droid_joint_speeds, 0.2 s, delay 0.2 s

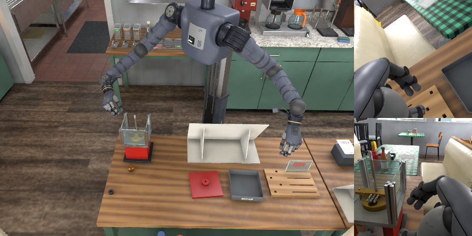R joints 29 31 -33 62 109 -56 -46, 561 -157 999, -18 65 -74, 79 54 28, 41, tips 15 19 124, 24 75 125, 6 75 125, -10 40 66, -21 39 60. L joints -49 18 65 102 65 -54 -9, 129 639 1017, 11 -11 -99, -72 -70 0, 22, tips 15 -28 125, 24 -65 125, 6 -66 125, -10 -40 66, -21 -39 60. Torso joints 928. Base. Camera 1126 972 2000, -51 -56 -65, -75 66 1

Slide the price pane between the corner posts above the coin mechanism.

[0.01, -0.01, 0.00, -0.02, 0.00, 0.00, 0.00, 0.57, 0.000, 0.000, 0.000, 0.000, 0.000, 0.000, 0.000, 0.000, 0.000, 0.000, 0.000, 0.000, 0.000, 0.000, 0.000, 0.05, 0.07, 0.15, -0.84, 0.56, 0.07, -0.92, 0.77, 0.000, 0.000, 0.000, 0.000, 0.000, 0.000, 0.000, 0.000, 0.000, 0.000, 0.000, 0.000, 0.000, 0.000, 0.000, 0.000, 0.000, 0.000, 0.00]
